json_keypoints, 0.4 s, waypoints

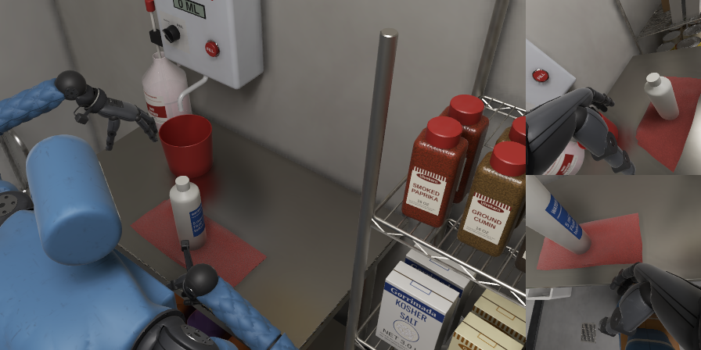R 261 69 976, -36 74 -57, 73 -16 -66, 56, tips 17 11 124, 27 83 125, 6 83 125, -16 83 121. L 431 369 1199, 0 0 -100, -87 50 0, 96, tips 17 13 122, 29 -106 123, 6 -107 125, -18 -107 121. Camera -200 -662 2116, 55 49 -68, 64 -77 -4
{"right": {"points": [303.8, -19.9, 1044.5, 232.9, 74.5, 1000.9, 288.7, 62.7, 950.7], "thumb": [16.7, 10.6, 124.0], "index": [26.9, 83.0, 124.5], "middle": [5.6, 83.2, 124.7], "ring": [-15.8, 83.3, 120.7]}, "left": {"points": [430.4, 369.1, 1318.9, 380.3, 397.6, 1198.7, 480.9, 339.8, 1199.1], "thumb": [16.7, 13.1, 121.7], "index": [29.1, -106.0, 123.4], "middle": [5.6, -107.1, 124.6], "ring": [-18.0, -107.3, 121.0]}}

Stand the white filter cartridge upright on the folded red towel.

{"done": true}
